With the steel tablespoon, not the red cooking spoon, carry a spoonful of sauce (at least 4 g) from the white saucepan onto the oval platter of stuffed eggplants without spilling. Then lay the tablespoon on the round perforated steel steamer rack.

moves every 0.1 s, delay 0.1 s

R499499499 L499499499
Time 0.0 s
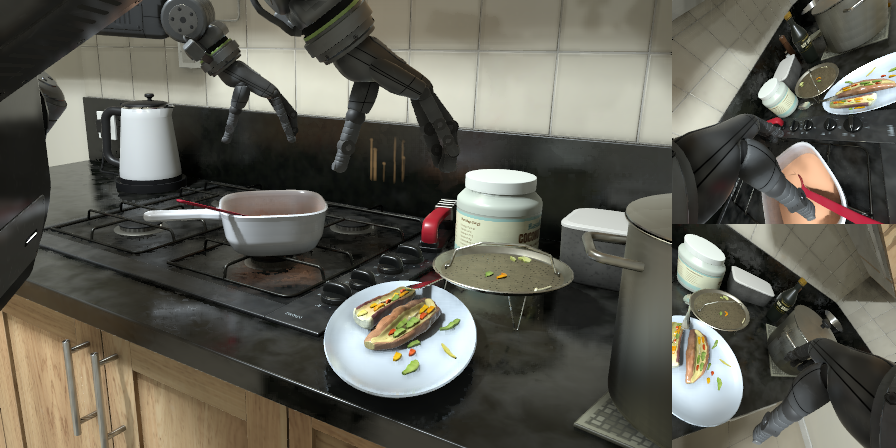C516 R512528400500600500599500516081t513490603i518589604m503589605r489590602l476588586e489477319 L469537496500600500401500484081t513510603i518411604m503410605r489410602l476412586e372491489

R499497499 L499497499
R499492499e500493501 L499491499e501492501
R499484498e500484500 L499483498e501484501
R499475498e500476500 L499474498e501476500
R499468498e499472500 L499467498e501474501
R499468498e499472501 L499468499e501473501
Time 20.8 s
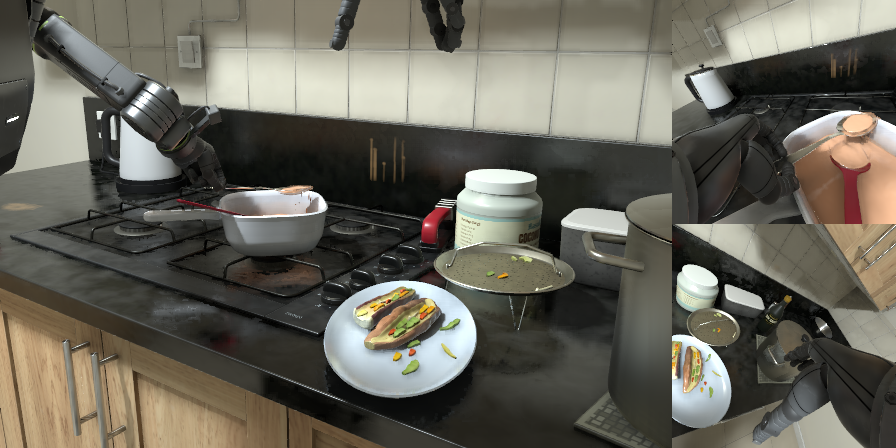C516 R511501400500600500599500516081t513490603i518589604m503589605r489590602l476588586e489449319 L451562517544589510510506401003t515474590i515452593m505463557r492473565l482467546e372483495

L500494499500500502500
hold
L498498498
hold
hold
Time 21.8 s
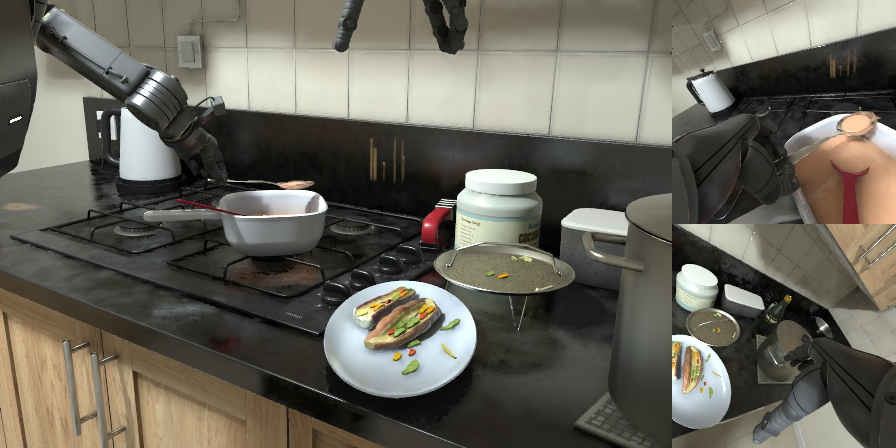C516 R512501400500600500599500516081t513490603i518589604m503589605r489590602l476588586e489449319 L451559517542590510510506401004t515474590i515452593m505463557r493474565l482467546e372482494

hold
hold
hold
hold
hold
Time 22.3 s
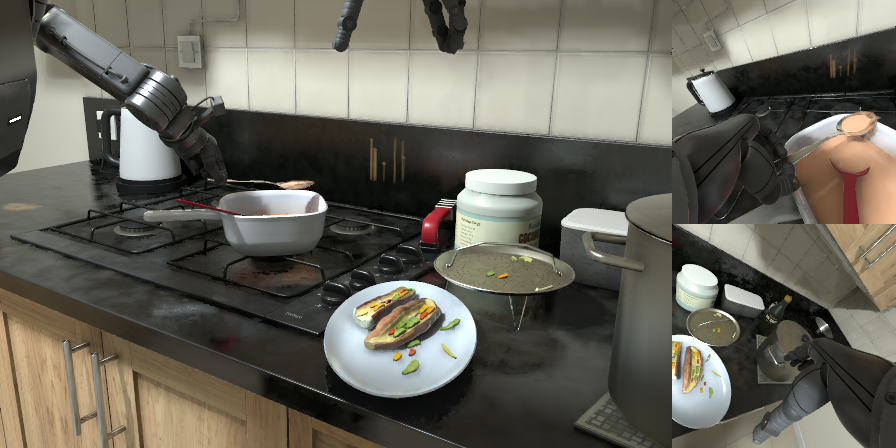C516 R512501400500600500599500516081t513490603i518589604m503589605r489590602l476588586e489449319 L451559517542590510510506401004t515474590i515452593m505463557r493474565l482467546e372482494

hold
hold
hold
hold
hold
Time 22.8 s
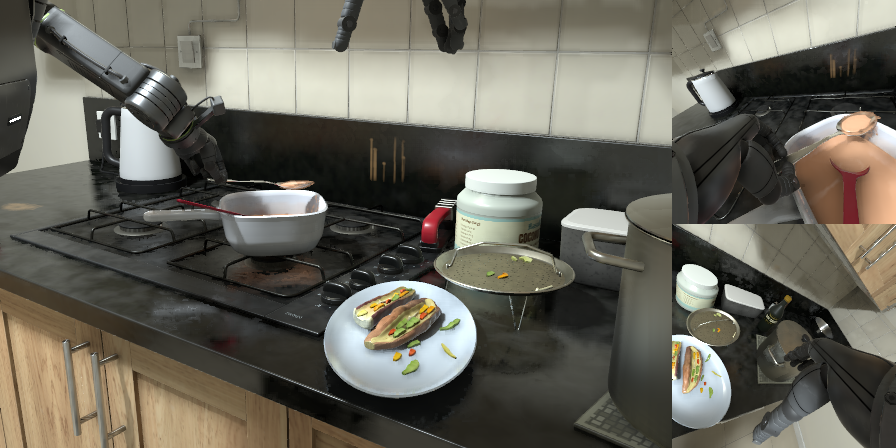C516 R512501400500600500599500516081t513490603i518589604m503589605r489590602l476588586e489449319 L451559517542590510510506401004t515474590i515452593m505463557r493474565l482467546e371482494

hold
hold
hold
hold
L500498497
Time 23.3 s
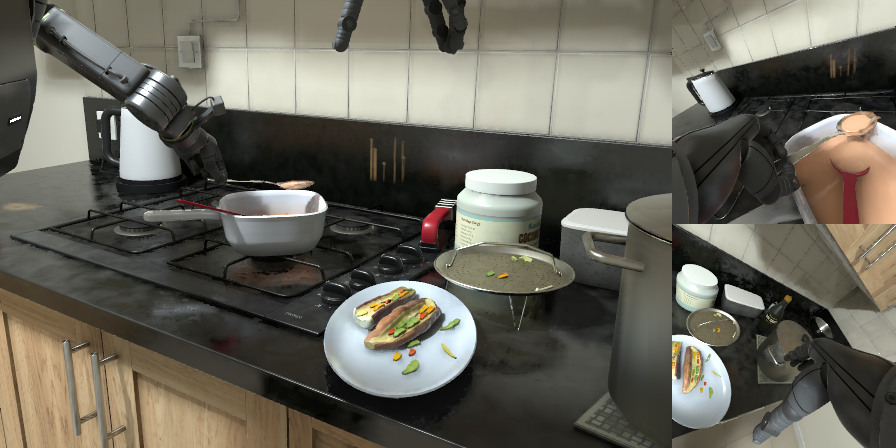C516 R512501400500600500599500516081t513490603i518589604m503589605r489590602l476588586e489449319 L451559517542590510510506401004t515474590i515452593m505463557r493474565l482467546e371482494

L500498495501500500500
L501496492502500500500
L502496490502501500500
L504494487502502500500
L506494484502505499500
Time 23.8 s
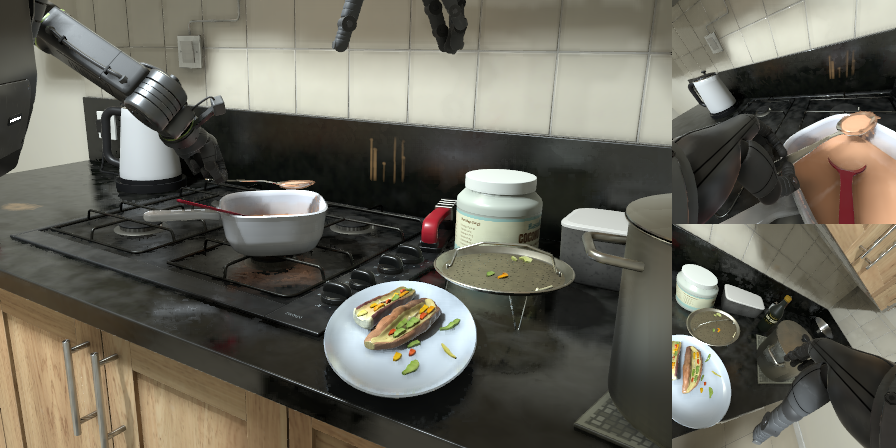C516 R512501400500600500599500516081t513490603i518589604m503589605r489590602l476588586e489449319 L452559515541590511510508401004t515474590i515452593m505463557r493474565l482467546e372482495

L508493481501507499500
L509493480500510499500
L512493478500514499500
L514494478499517499500
L516495477499519499500
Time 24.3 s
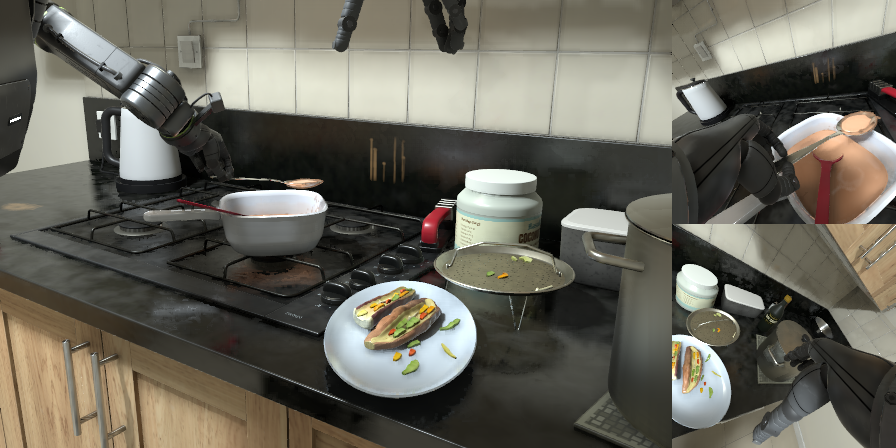C516 R512501400500600500599500516081t513490603i518589604m503589605r489590602l476588586e489449319 L456556508543590507498509400004t515474590i515452593m505463557r493474565l482467546e372482495

L517496478499521499500
L519498478499523499500
L521499478499523499500
L522499477500523499500
L523500477500523499500
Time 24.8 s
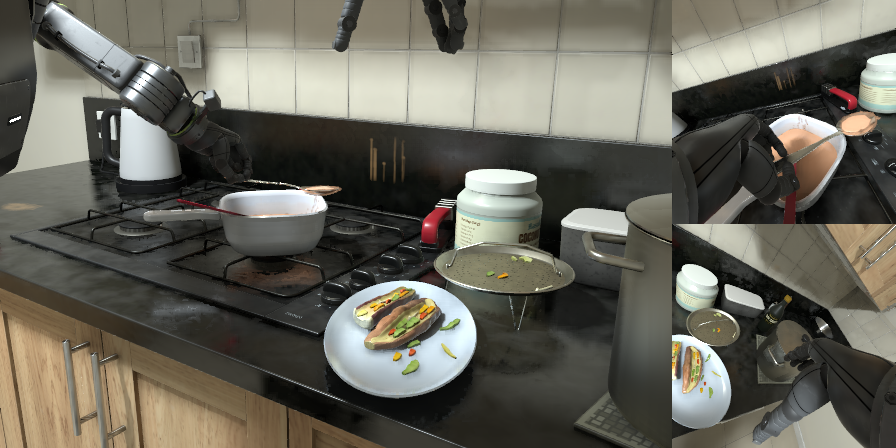C516 R512501400500600500599500516081t513490603i518589604m503589605r489590602l476588586e489449319 L464555498544590493469508405004t515474590i515452593m505463557r493474565l482467546e373481495

L524501476500524500500
L526502476500524500500
L527504475500524500500
L529506474500523500500
L530508472500523499500
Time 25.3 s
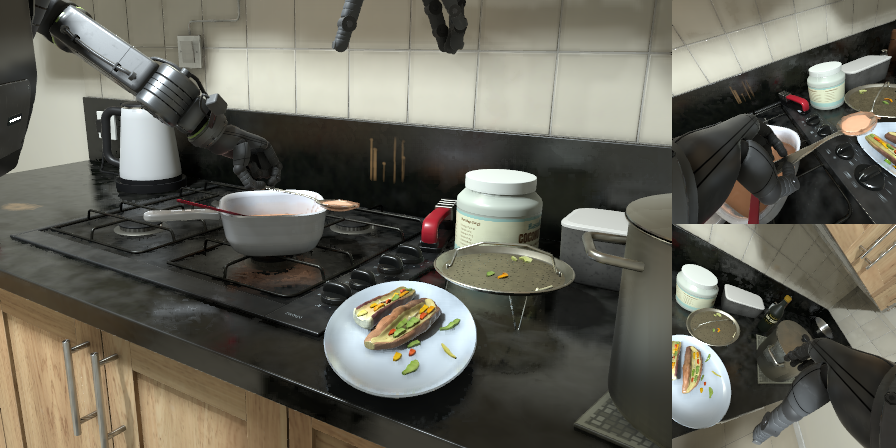C516 R512501400500600500599500516081t513490603i518589604m503589605r489590602l476588586e489449320 L474556488538590479439508422004t515474590i515452593m505463557r493474565l482467546e379483498

L532510471500523499500
L533512469499523499500
L535514468499523499500
L535516467499523499500
L536517467499523499500
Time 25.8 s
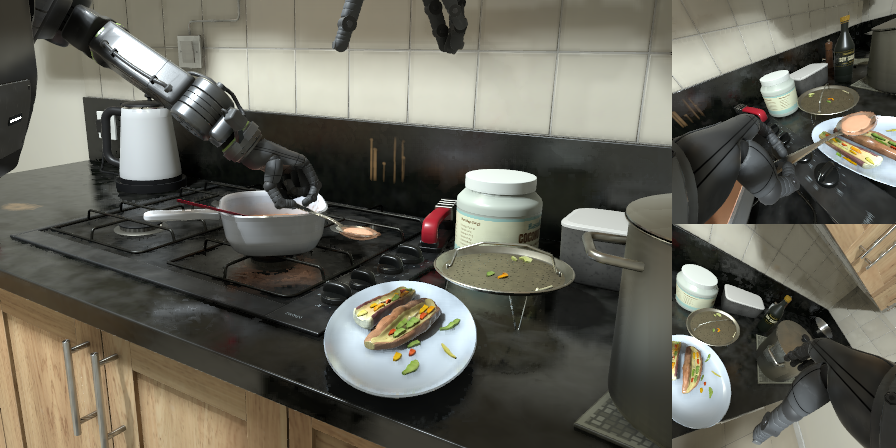C516 R512501400500600500599500516081t513490603i518589604m503589605r489590602l476588586e489449319 L488561476529590467416508446004t515474590i515452593m505463557r493474565l482467546e393490502

L536517468499522499500
L535517469499521499500
L532514472499519499500
L527512474500517499500e538513497
L523509478500514499500e535508496
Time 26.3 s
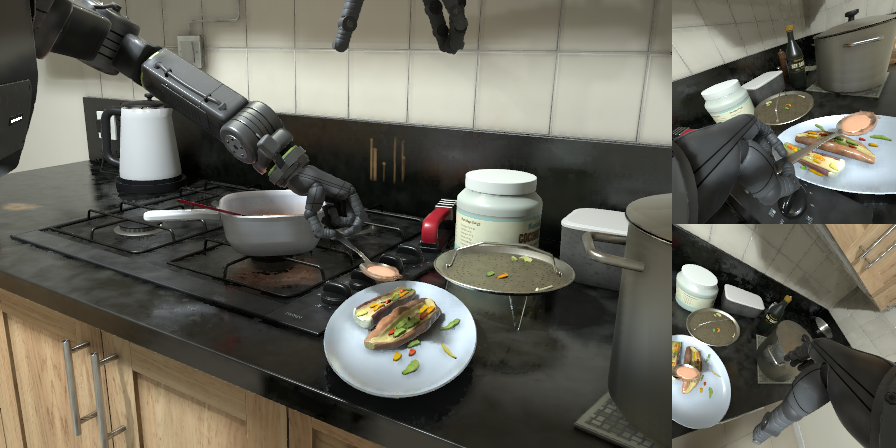C516 R512501400500600500599500516081t513490603i518589604m503589605r489590602l476588586e489449319 L502569462518589458403508476004t515474590i515452593m505463557r493474565l482467546e410500503

L518506482501512499500e529505496
L513502486504508501500e523504496
L509497487508506502500
L506492486514503503500
L503488485518502504500
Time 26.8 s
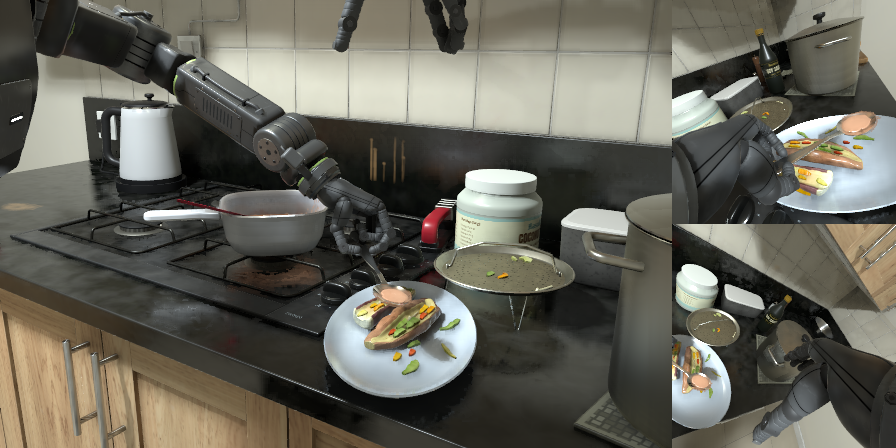C516 R512501400500600500599500516081t513490603i518589604m503589605r489590602l476588586e489449319 L510572455510590458401507492003t515474590i515452593m505463557r493474565l482467546e421503502

L503485485522500504500
L503484484524500505500
L503484484524499505500
L503484483524500505500
L502484483524500505500
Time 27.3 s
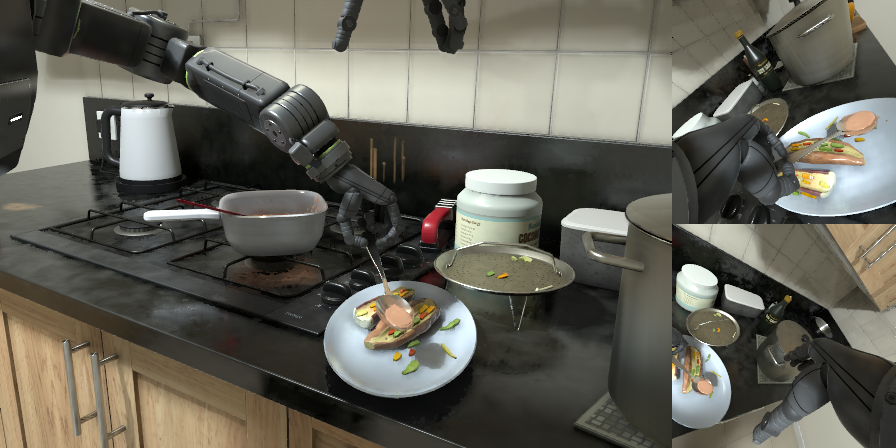C516 R512501400500600500599500516081t513490603i518589604m503589605r489590602l476588586e489449320 L511567450504599487400503495003t515474590i515452593m505463557r493474565l482467546e429503500

L502485483525500505500
L502486483524500505500e542494482
L502487484523500505500e543491479
L502489487518500504500e537485481
L501492491514500503500e529484484
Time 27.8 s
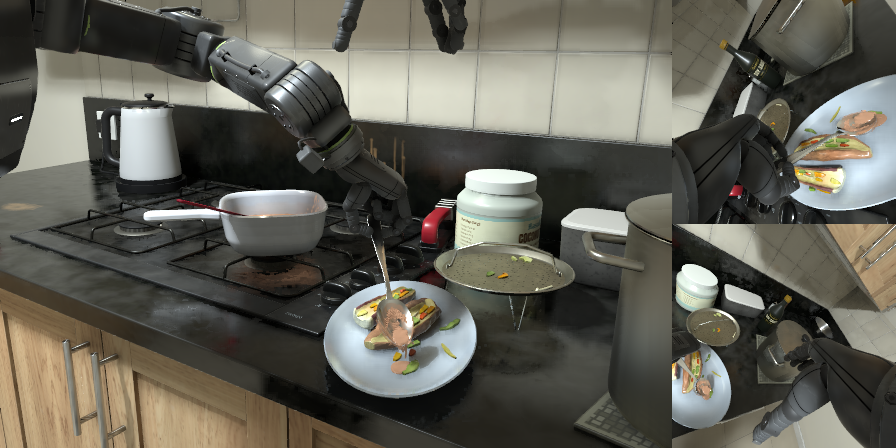C516 R512501400500600500599500516081t513490603i518589604m503589605r489590602l476588586e489449320 L512561445497598521400498495003t515474590i515452593m505463557r493474565l482467546e445502493

L500495494
hold
hold
hold
hold
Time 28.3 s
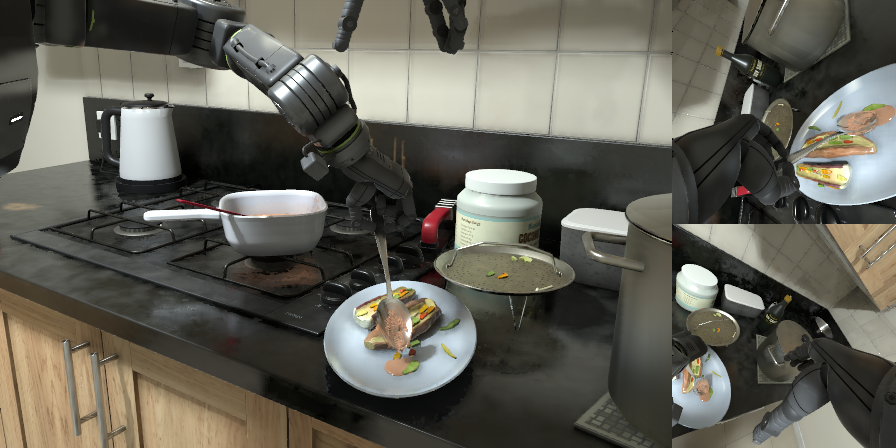C516 R512501400500600500599500516081t513490603i518589604m503589605r489590602l476588586e489449320 L513559443495594533400496495003t515474590i515452593m505463557r493474565l482467546e452498489

L499499499
hold
hold
hold
hold
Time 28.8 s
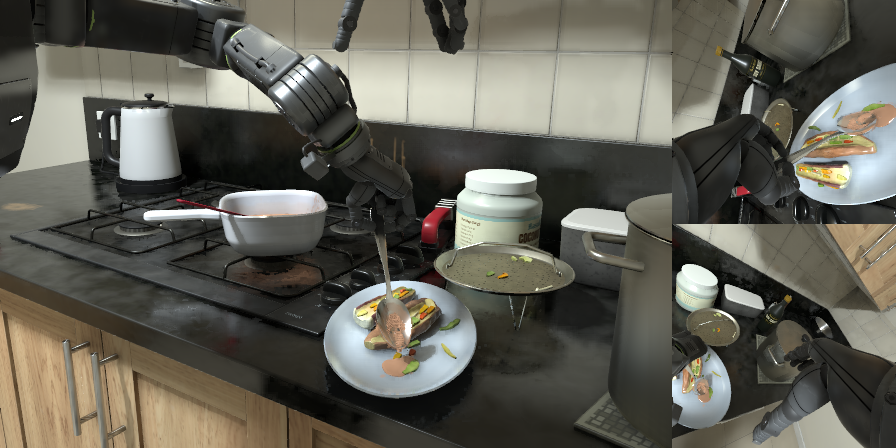C516 R512501400500600500599500516081t513490603i518589604m503589605r489590602l476588586e489449320 L513559443495594533400496495003t515474590i515452593m505463557r493474565l482467546e452498490

hold
L498499499
hold
hold
hold
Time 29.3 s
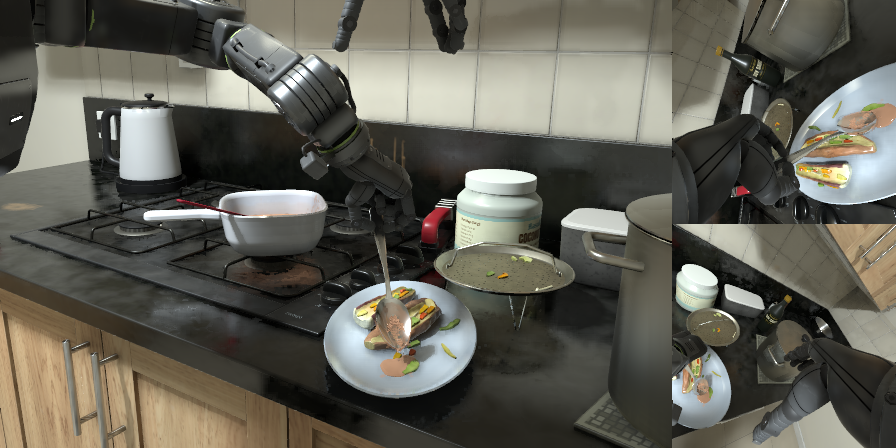C516 R512501400500600500599500516081t513490603i518589604m503589605r489590602l476588586e489449320 L513559443495594533400496495003t515474590i515452593m505463557r493474565l482467546e452498490

hold
hold
hold
hold
hold
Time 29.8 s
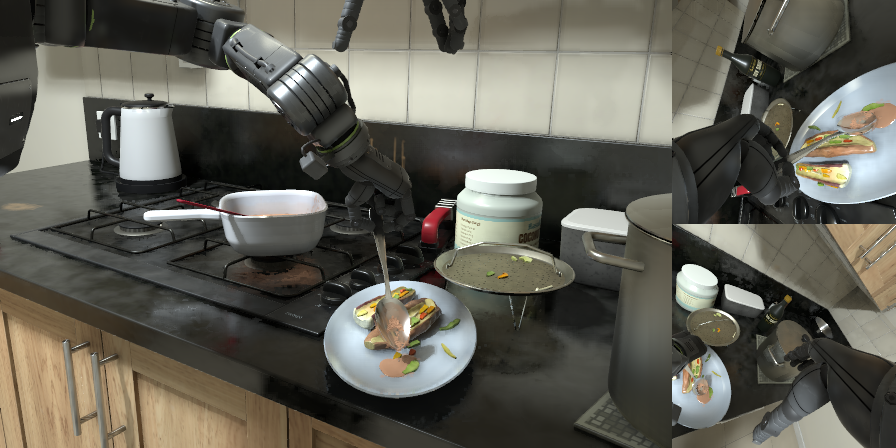C516 R512501400500600500599500516081t513490603i518589604m503589605r489590602l476588586e489449320 L512559443495594533400496495003t515474590i515452593m505463557r493474565l482467546e452498490

hold
hold
hold
hold
hold
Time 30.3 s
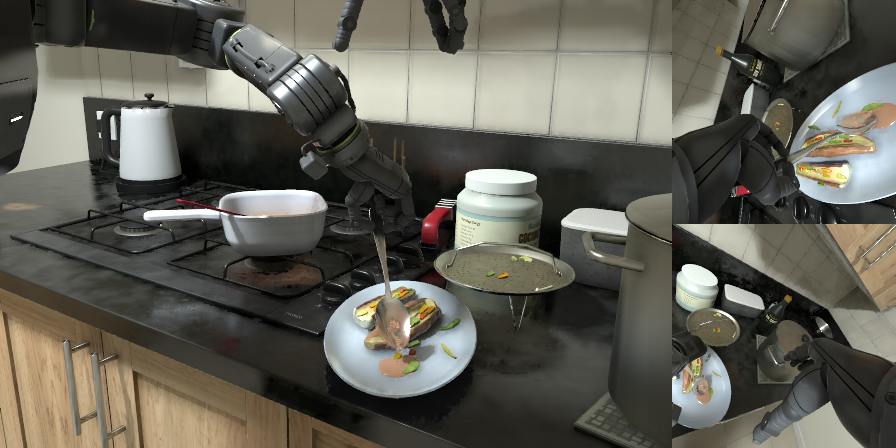C516 R512501400500600500599500516081t513490603i518589604m503589605r489590602l476588586e489449320 L512559443495594533400496495003t515474590i515452593m505463557r493474565l482467546e452498490

hold
hold
hold
hold
hold
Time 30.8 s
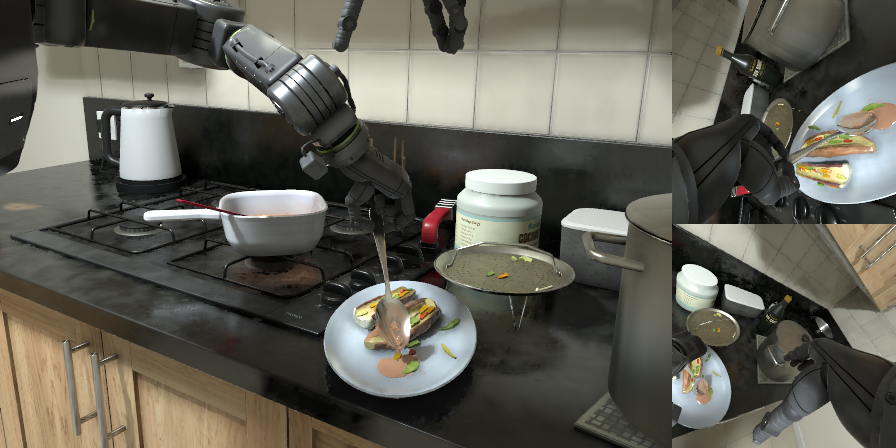C516 R512501400500600500599500516081t513490603i518589604m503589605r489590602l476588586e489449320 L512559443495594533400496495003t515474590i515452593m505463557r493474565l482467546e452498490

hold
hold
hold
hold
hold
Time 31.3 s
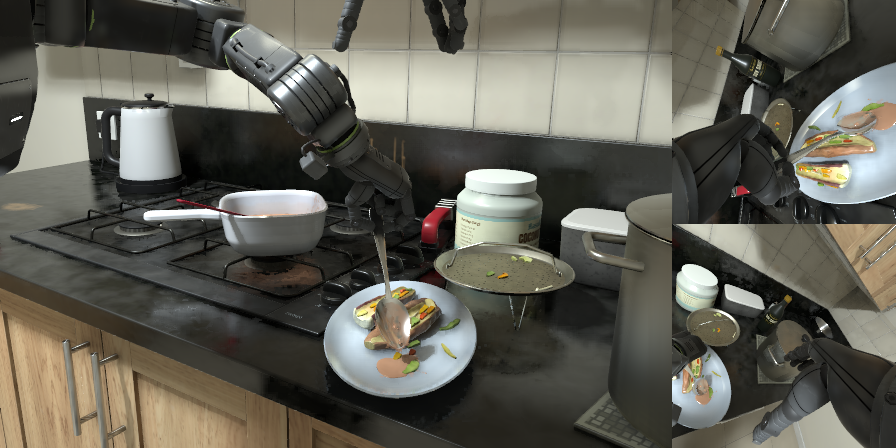C516 R512501400500600500599500516081t513490603i518589604m503589605r489590602l476588586e489449320 L512559443495594533400496495003t515474590i515452593m505463557r493474565l482467546e452498490

hold
hold
hold
hold
hold
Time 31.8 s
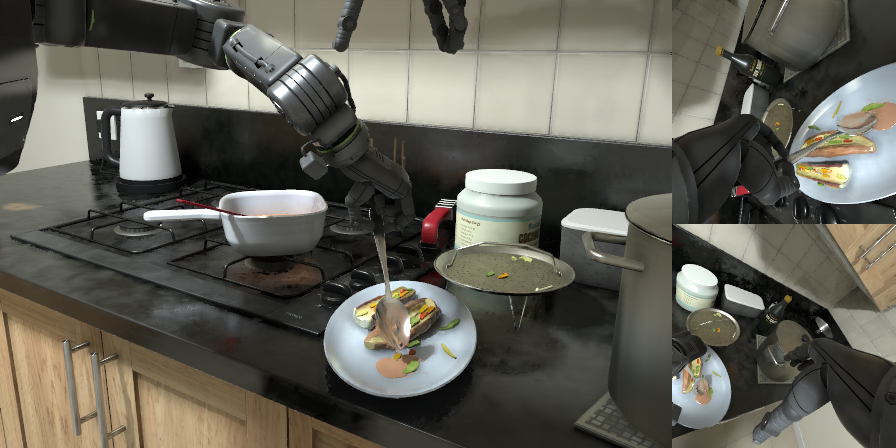C516 R512501400500600500599500516081t513490603i518589604m503589605r489590602l476588586e489449320 L512559443495594533400496495003t515474590i515452593m505463557r493474565l482467546e452498490

hold
hold
hold
hold
hold
